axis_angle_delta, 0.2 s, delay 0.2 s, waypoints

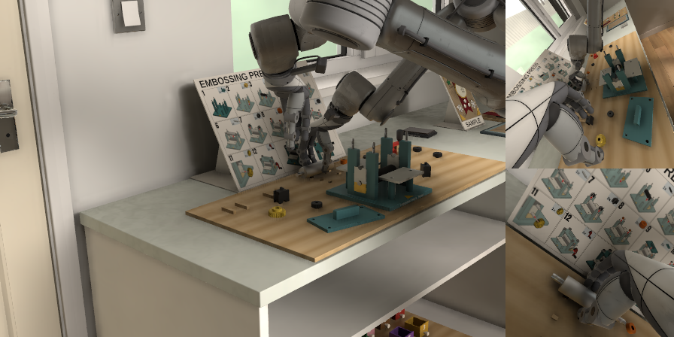R 773 -20 791, 0 0 -100, 100 -1 0, 38, tips 14 24 135, 25 78 136, 7 79 136, -11 79 131. L 569 279 956, 0 0 -100, -49 87 0, 62, tips 12 -12 134, 25 -90 136, 7 -90 135, -12 -90 131. Base. Camera -283 1229 1281, 69 -67 -29, -70 -71 -3

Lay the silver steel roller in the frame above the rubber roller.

right position: 0.0 0.0 0.0; rotation: 0.15 -0.13 0.98 0.6; gripper: 3.5; thumb: 0.1 0.4 0.0; index: 0.0 -0.2 0.0; middle: 0.0 -0.3 0.0; ring: 0.0 -0.2 0.0
left position: 0.0 0.0 0.0; rotation: -0.05 0.01 1.00 0.6; gripper: 6.2; thumb: 0.0 0.0 0.0; index: 0.0 0.0 0.0; middle: 0.0 0.0 0.0; ring: 0.0 0.0 0.0
base: 0.0 0.0 0.0
